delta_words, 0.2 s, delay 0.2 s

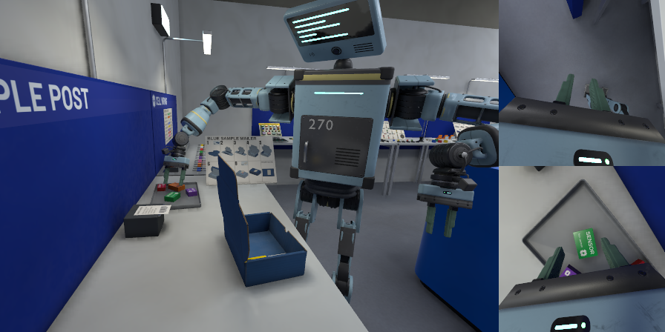R -349 372 1093, -10 92 -37, -97 -1 23, 69. L 529 321 599, -12 96 -24, -91 0 42, 30. Base. Camera 460, 1 25 97, 100 -3 0

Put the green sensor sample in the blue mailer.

R left 5 down 1 away 3 ccw 1 L right 0 B500500500
